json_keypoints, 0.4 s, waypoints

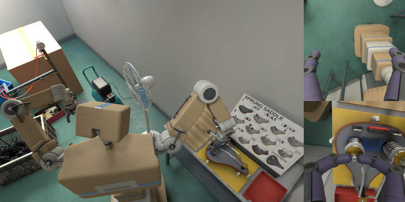R 63 -577 126, 0 0 -100, 61 -79 0, 9, tips 0 -13 130, 0 12 130. L 331 238 264, 0 0 -100, 0 -100 0, 126, tips 0 75 146, 0 -74 147. Base. Camera -374 -193 1203, 63 -3 -77, -13 -99 -7
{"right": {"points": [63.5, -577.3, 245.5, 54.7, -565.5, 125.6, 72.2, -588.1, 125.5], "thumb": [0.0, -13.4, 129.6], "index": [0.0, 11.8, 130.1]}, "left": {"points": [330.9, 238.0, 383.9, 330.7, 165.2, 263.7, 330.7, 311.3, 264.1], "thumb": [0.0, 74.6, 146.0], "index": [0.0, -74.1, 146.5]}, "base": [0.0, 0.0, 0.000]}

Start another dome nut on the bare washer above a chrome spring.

{"right": {"points": [64.4, -575.2, 244.0, 55.4, -563.4, 124.0, 73.0, -586.1, 123.9], "thumb": [0.0, -14.3, 129.5], "index": [0.0, 12.9, 130.2]}, "left": {"points": [331.2, 237.8, 383.9, 330.9, 164.9, 263.9, 330.9, 311.0, 264.0]}, "base": [-0.3, 0.1, 0.000]}
